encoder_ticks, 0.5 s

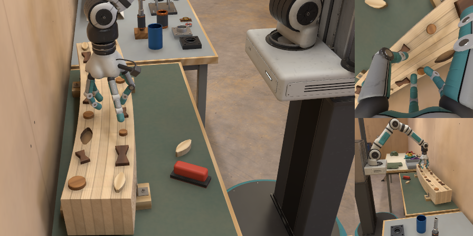R joints -12 32 97 0 51 17, 609 116 206, 0 0 -100, 100 -8 0, 51, tips 0 -33 146, 112 -36 129, 19 27 147, -20 27 147, -113 -37 129. Torso joints 695. Base. Camera 580 1144 826, -13 -82 -56, -99 15 0
1912,2410,3150,2045,2631,2239,51,0,-33,146,112,-36,129,19,27,147,-20,27,147,-113,-37,129,695,0,0,2048

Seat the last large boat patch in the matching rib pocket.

1887,2310,3387,2044,2497,2493,51,0,-33,146,112,-36,129,19,27,147,-20,27,147,-113,-37,129,695,0,0,2048
